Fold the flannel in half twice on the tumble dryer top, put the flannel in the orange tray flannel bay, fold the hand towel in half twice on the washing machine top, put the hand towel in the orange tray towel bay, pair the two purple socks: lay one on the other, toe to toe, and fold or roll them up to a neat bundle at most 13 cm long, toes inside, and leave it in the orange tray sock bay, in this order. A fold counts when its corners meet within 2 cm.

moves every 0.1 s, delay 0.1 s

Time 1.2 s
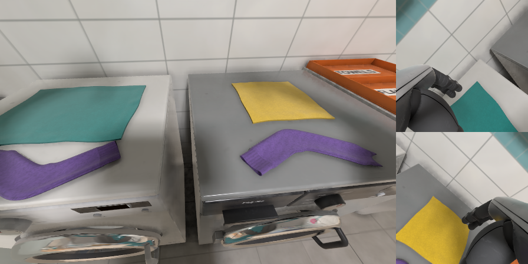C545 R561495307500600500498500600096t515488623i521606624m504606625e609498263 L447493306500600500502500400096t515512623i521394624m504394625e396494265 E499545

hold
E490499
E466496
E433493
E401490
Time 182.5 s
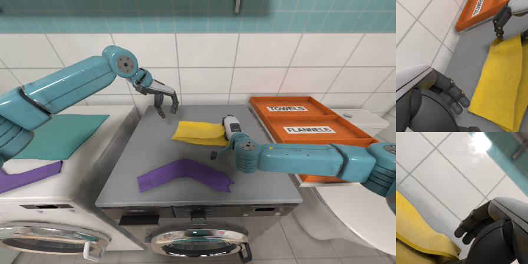C540 R529589359500576566501434576037t515521624i522573626m504573625e599557288 L470568362500600500431501427031t515477624i521430625m504430626e405537293 E500540

R503500500
hold
hold
R500500499t500504500i500496500m500497500
R500500497t500506500i500494500m500495500
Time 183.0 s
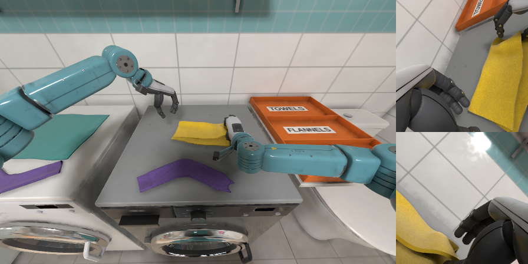C540 R530589359500576566501434576037t515521624i522573626m504573625e599557287 L470568362500600500431501427031t515477624i521430625m504430626e405537293 E500540

R500500496i500494500
R499500497t500505500i500494500m500495500
R499501497t500504500i500494500m500495500
R500501496500499500500t500504500i500493500m500495500
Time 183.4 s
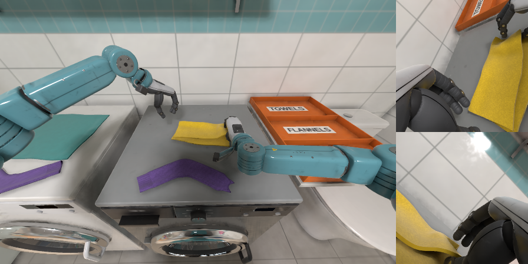C540 R530589358500576566501434576024t515527624i522566626m504567625e599557287 L470568362500600500431501427031t515477624i521430625m504430626e405537293 E500540

Rt500504500i500493500m500495500
Rt500504500i500493500m500495500
Rt500504500i500493499m500495500
Rt500504500i500493499m500495500
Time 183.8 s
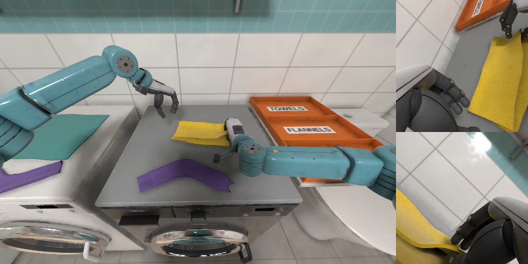C540 R530589357500576566500434576012t516532624i522557626m504561625e600557287 L470568362500600500431501427031t515477624i521430625m504430626e405537293 E500540

R500500500t500504500i500494500m500495500
Rt500505500i500495500m500495500
Rt499505500i499494499m500495500
Rt499506500m500495500
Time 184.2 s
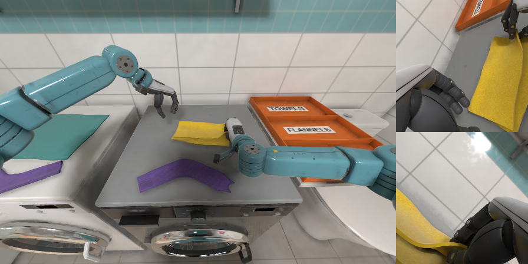C540 R530589357500576566500434576003t516535625i522552626m504556626e600557287 L470568362500600500431501427031t515477624i521430625m504430626e405537293 E500540

Rt499507499m500494499
Rt500502499m500493499
Rt500506499i500497499m500497499
Rt501518494i499489496m501494497
